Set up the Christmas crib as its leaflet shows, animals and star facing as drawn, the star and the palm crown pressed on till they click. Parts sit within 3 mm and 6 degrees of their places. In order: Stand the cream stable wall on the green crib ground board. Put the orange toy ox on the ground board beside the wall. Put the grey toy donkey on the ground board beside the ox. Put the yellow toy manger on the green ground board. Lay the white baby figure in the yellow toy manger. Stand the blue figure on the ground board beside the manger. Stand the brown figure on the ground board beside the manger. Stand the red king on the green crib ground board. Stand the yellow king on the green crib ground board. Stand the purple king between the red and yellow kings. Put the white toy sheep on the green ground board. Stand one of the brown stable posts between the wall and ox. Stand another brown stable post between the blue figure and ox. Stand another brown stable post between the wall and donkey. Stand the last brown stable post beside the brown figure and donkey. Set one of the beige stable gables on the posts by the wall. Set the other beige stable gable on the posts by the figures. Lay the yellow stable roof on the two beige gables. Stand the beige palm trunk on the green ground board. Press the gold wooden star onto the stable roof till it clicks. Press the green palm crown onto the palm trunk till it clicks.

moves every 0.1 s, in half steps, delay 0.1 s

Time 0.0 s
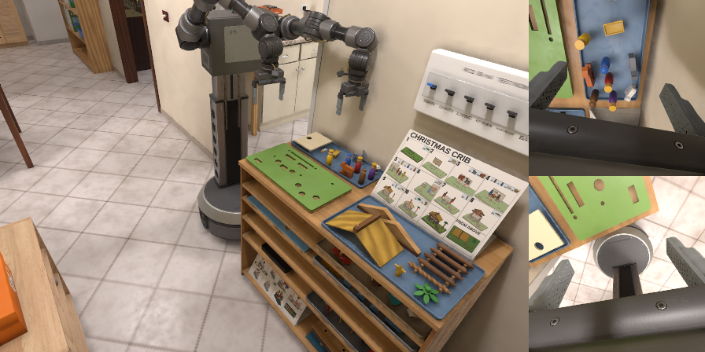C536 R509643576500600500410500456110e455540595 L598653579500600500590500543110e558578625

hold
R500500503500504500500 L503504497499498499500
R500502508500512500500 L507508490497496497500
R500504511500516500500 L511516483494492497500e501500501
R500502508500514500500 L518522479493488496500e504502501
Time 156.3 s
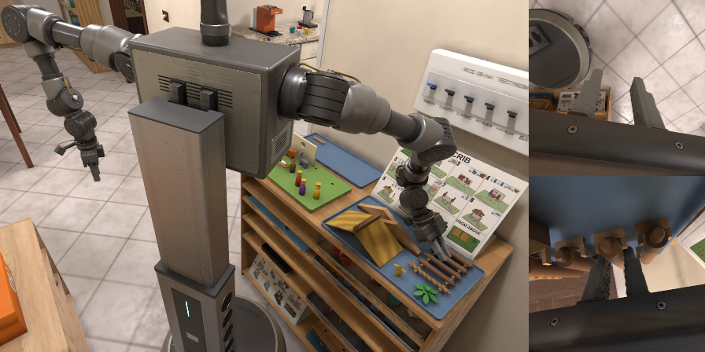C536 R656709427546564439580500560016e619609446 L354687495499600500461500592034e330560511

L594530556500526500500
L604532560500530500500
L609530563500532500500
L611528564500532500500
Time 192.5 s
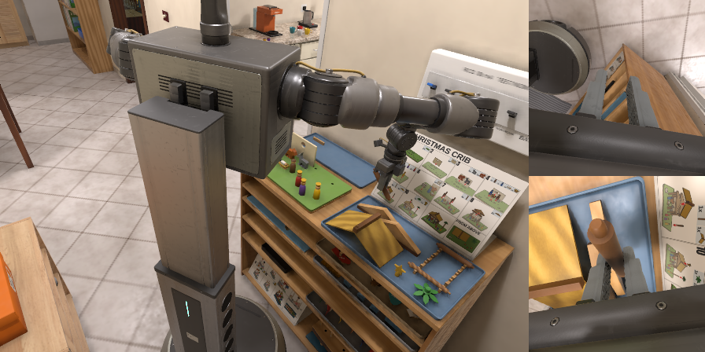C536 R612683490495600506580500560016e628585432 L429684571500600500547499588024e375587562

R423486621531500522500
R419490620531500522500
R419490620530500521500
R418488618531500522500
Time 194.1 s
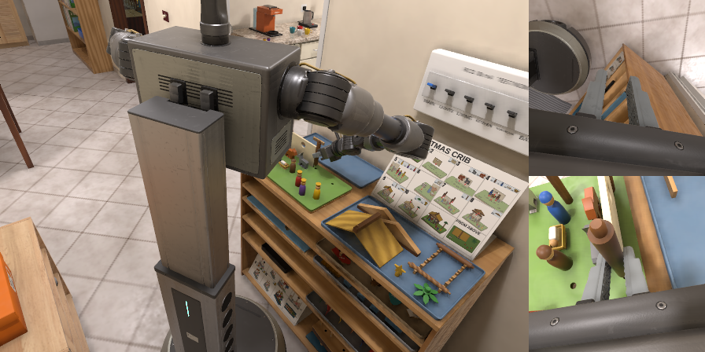C536 R563693553454564561580500560016e611617458 L429684570500600500547499588024e375587562

hold
hold
hold
R504508499
R507514499
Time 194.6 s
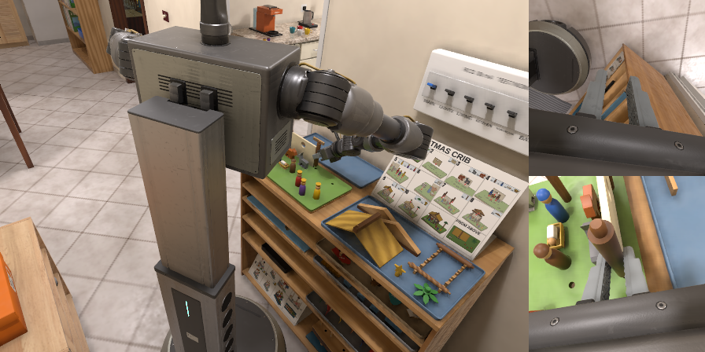C536 R563694553454565561580500560016e610617458 L429684571500600500547499588024e375587562

R506518497497500500500
R501514499
R500514500
R501514499
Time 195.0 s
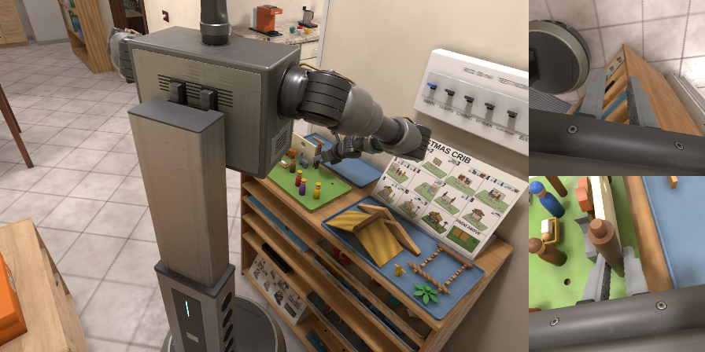C536 R564696553454565560580500560016e610618458 L429684571500600500547499588024e375587562

R503518500
R503520500
R503520500499500499500
hold
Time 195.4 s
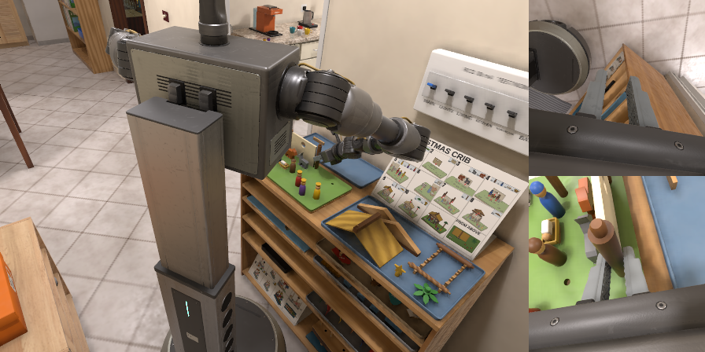C536 R564696552454564561580500561016e609619458 L428684570501600501547499588024e376587562

hold
R503510500
R503502500e504492504
R501494501
R499488501
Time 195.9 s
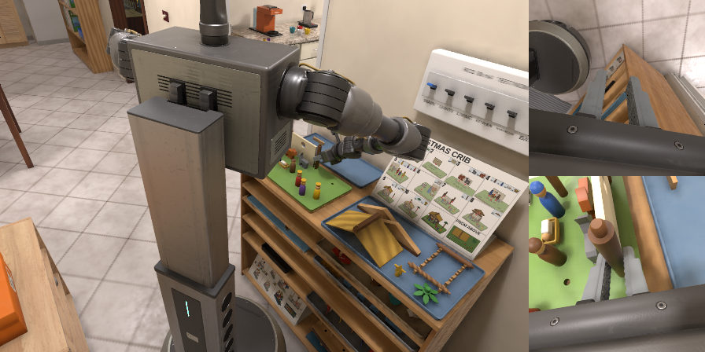C536 R564696553454565561580500561016e610618458 L429684571500600500547499588024e375587562

R497486500
hold
R499498499
hold
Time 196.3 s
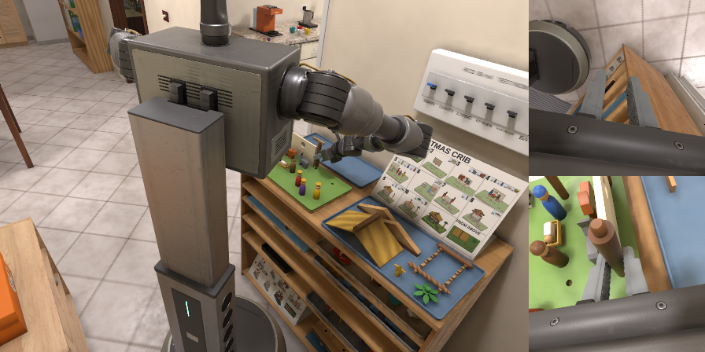C536 R564694553454565561580500560016e611617458 L429684570500600500547499588024e375587562

hold
hold
R500504500499500499500
R500510500
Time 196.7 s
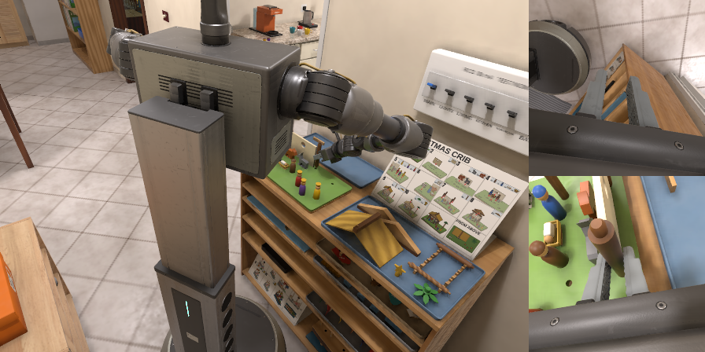C536 R564695553454565560580500560016e610617458 L429684571500600500547499588024e375587562

R499514499499500499500
R497514497
R499512499
R500512497
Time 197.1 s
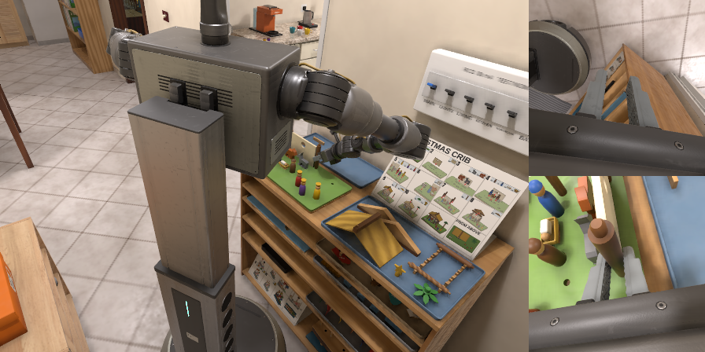C536 R564697553455566560580500560016e610618459 L429684571500600500547499588024e375587562

R501510496
R501508496
hold
hold
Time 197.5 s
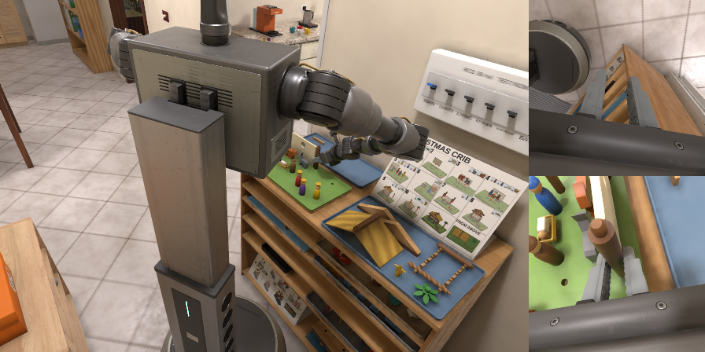C536 R564699553455565560580499560016e609619459 L429684571500600500547499588024e375587562

hold
R501502496497500500515
R501502496497500500508
hold
hold
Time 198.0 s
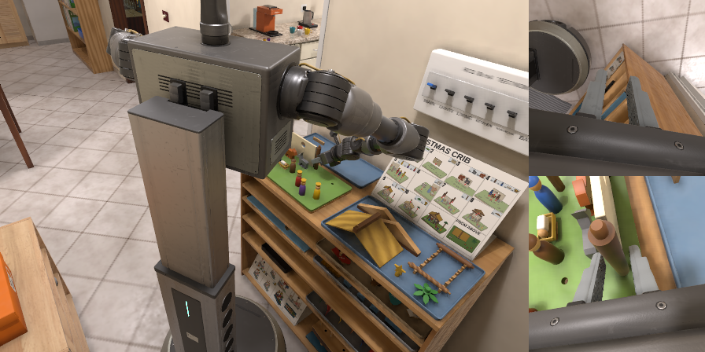C536 R564699552455566560580500560027e609619459 L429684571500600500547499588024e375587562

hold
hold
hold
hold
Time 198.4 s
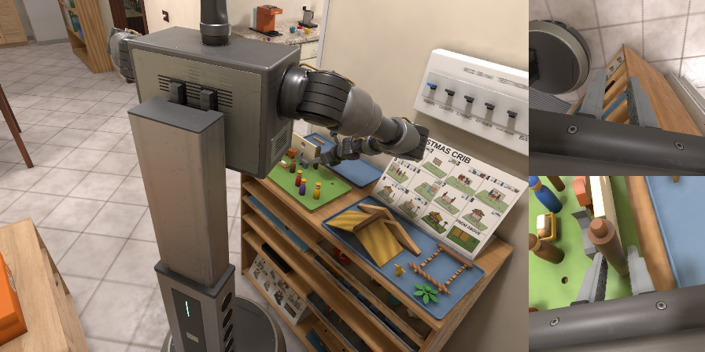C536 R564699552455566560580500560024e609619459 L429684571500600500547499588024e375587562

hold
hold
R499482499
R497460500
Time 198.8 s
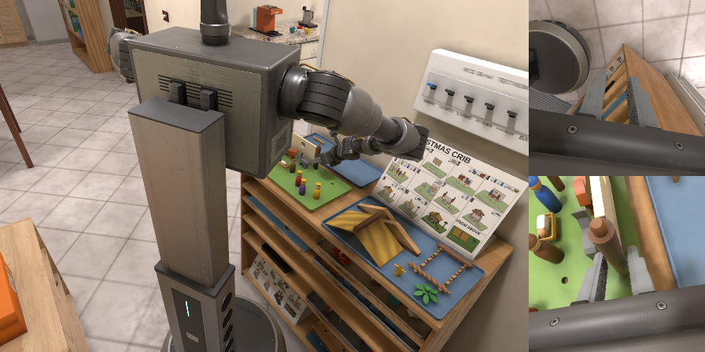C536 R564699552455566560580500560024e609619459 L429684571500600500547499588024e375587562

R499426501
R497400500
R499378499e538430490
R500374492497500497500
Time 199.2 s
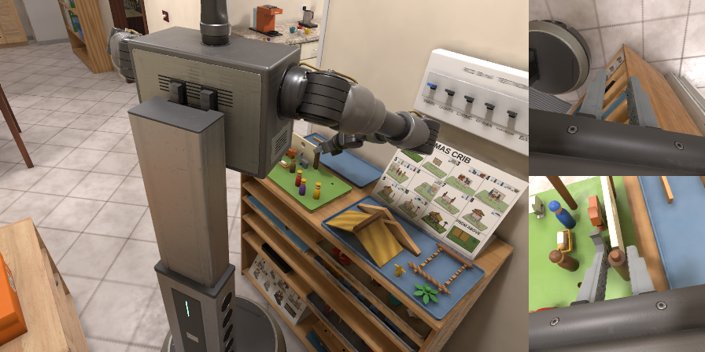C536 R563683552455566560580500560024e613612457 L429684571500600500547499588024e375587562

R522394463493502490500
R550424432489504483504
R573468406484506479500
R584500397481506476500
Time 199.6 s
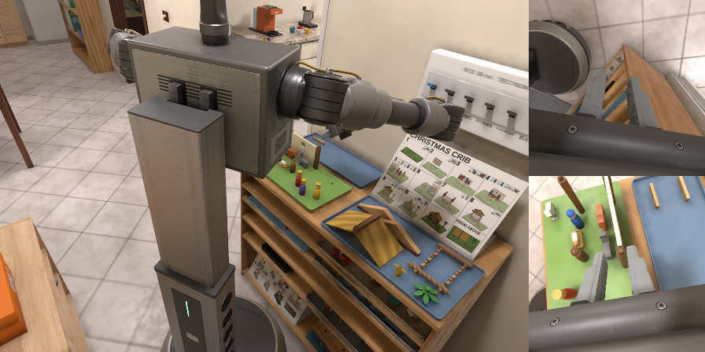C536 R570663544462573558581496558024e622597451 L429684571501600500547500588024e375587562

R590524392479506473500e523462430
R588530393479508473500e518464436
R582534390479508473500
R578538383480508472500
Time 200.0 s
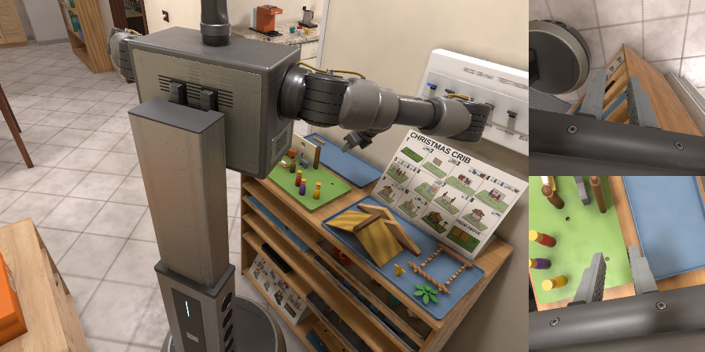C536 R588667523479585549583488555028e627589437 L429684570500600500547499588024e375587562

R575536381480508472500
R574532379479508473500
R578530380479508473500
R581528383479508473500
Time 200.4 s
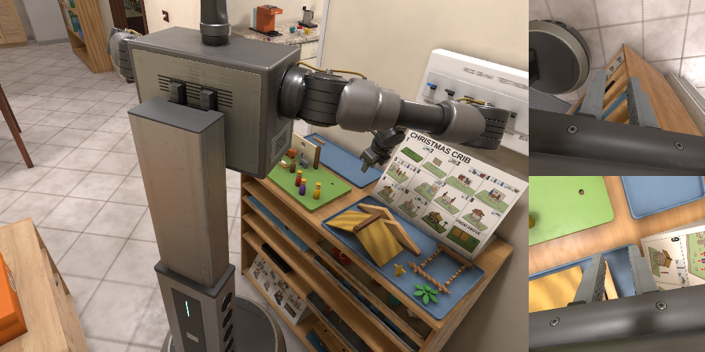C536 R604674499499593537582480553028e629586423 L429684570500600500547499588024e375587562

R581528386479508473500
R580528388479508473500
R581532386479508473500
R582532388479508473500e494490455
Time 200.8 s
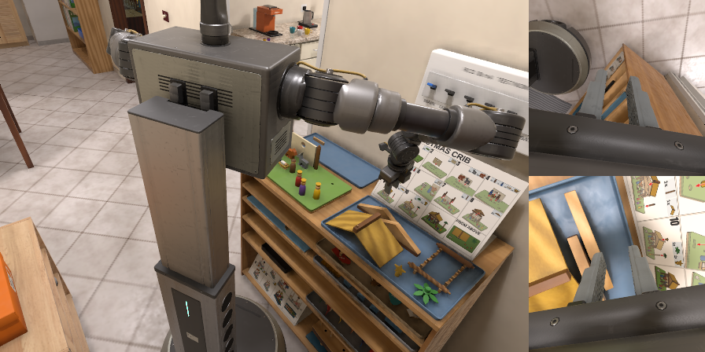C536 R621680477519595524581471552028e628585410 L429684571500600500547499588024e375587562

R580532385479508473500e493490456
R578528386479508473500
R578530386479508473500
R578530389479508473500
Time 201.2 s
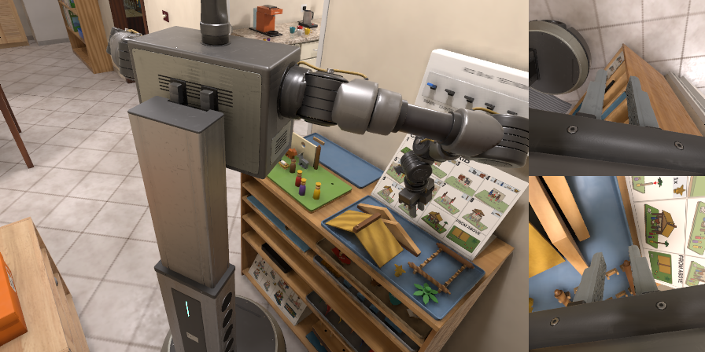C536 R636685457535593511578465552028e627583400 L429684571500600500547499588024e375587562

R571528390480506475500
R566524396481506476500
R556526423486506480500
R549530453490504487500
